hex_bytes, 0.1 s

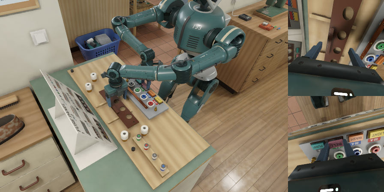R 51 819 874, 0 100 0, 59 0 -80, 43. L -103 802 719, 0 100 0, 80 0 60, 85. Base. Camera 873, 4 73 69, 100 -5 0

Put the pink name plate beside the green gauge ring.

801800828800800800BF08008018698008008003A0800800800
